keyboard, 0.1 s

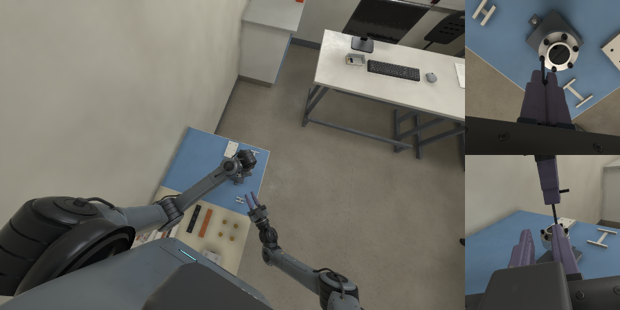R 88 832 68, -41 0 91, 91 0 41, 24. L 56 820 192, 0 100 0, -25 0 97, 4. Base. Camera 1013, 0 94 33, 100 0 0

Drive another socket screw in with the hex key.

L> d1 s1 q11 x4
